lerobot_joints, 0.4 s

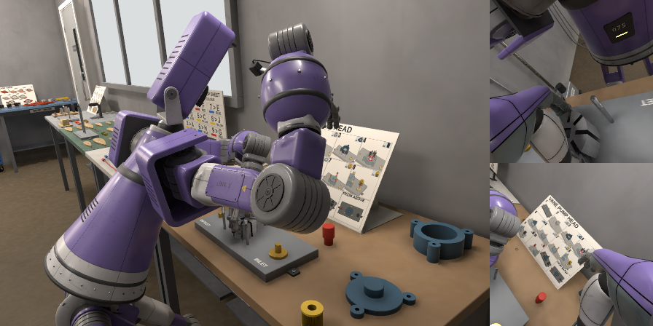R joints 132 84 -41 122 -66 103 -157, 331 -298 322, 0 0 -100, 91 42 0, 96, tips 15 -33 109, 21 127 109, 4 128 110, -13 127 108. L joints 102 12 -75 120 101 -79 -42, 249 -97 58, 3 -3 -100, 83 56 0, 65, tips 16 -7 125, 24 -87 126, 7 -88 125, -11 -43 56. Torso joints 353. Base. Camera -171 -918 517, 45 84 -30, 87 -49 -7
{"right_j1.pos": 131.8, "right_j2.pos": 84.1, "right_j3.pos": -40.6, "right_j4.pos": 122.2, "right_j5.pos": -66.4, "right_j6.pos": 103.0, "right_j7.pos": -157.5, "right_grip.pos": 100, "right_thumb_x.pos": 15.1, "right_thumb_y.pos": -33.3, "right_thumb_z.pos": 108.9, "right_index_x.pos": 21.0, "right_index_y.pos": 126.7, "right_index_z.pos": 109.3, "right_middle_x.pos": 3.8, "right_middle_y.pos": 127.8, "right_middle_z.pos": 110.3, "right_ring_x.pos": -12.6, "right_ring_y.pos": 127.0, "right_ring_z.pos": 107.7, "left_j1.pos": 102.2, "left_j2.pos": 12.0, "left_j3.pos": -75.1, "left_j4.pos": 119.7, "left_j5.pos": 100.9, "left_j6.pos": -79.2, "left_j7.pos": -42.0, "left_grip.pos": 68, "left_thumb_x.pos": 15.8, "left_thumb_y.pos": -7.1, "left_thumb_z.pos": 124.5, "left_index_x.pos": 24.0, "left_index_y.pos": -86.6, "left_index_z.pos": 125.5, "left_middle_x.pos": 6.8, "left_middle_y.pos": -88.2, "left_middle_z.pos": 125.4, "left_ring_x.pos": -10.8, "left_ring_y.pos": -43.1, "left_ring_z.pos": 56.1, "t1.pos": 352.9, "forward.pos": 0.0, "left.pos": 0.0, "turn_left.pos": 0.0}

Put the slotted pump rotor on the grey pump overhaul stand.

{"right_j1.pos": 131.8, "right_j2.pos": 84.1, "right_j3.pos": -40.6, "right_j4.pos": 122.2, "right_j5.pos": -66.4, "right_j6.pos": 103.0, "right_j7.pos": -157.5, "right_grip.pos": 100, "right_thumb_x.pos": 15.2, "right_thumb_y.pos": -31.5, "right_thumb_z.pos": 111.2, "right_index_x.pos": 21.1, "right_index_y.pos": 124.3, "right_index_z.pos": 111.7, "right_middle_x.pos": 3.8, "right_middle_y.pos": 125.5, "right_middle_z.pos": 112.4, "right_ring_x.pos": -12.6, "right_ring_y.pos": 126.0, "right_ring_z.pos": 108.7, "left_j1.pos": 102.2, "left_j2.pos": 12.0, "left_j3.pos": -75.1, "left_j4.pos": 119.7, "left_j5.pos": 101.0, "left_j6.pos": -79.2, "left_j7.pos": -42.0, "left_grip.pos": 75, "left_thumb_x.pos": 16.0, "left_thumb_y.pos": -3.3, "left_thumb_z.pos": 124.4, "left_index_x.pos": 24.3, "left_index_y.pos": -90.1, "left_index_z.pos": 125.5, "left_middle_x.pos": 6.8, "left_middle_y.pos": -91.0, "left_middle_z.pos": 125.5, "left_ring_x.pos": -10.8, "left_ring_y.pos": -43.2, "left_ring_z.pos": 56.1, "t1.pos": 352.9, "forward.pos": 0.0, "left.pos": 0.0, "turn_left.pos": 0.0}
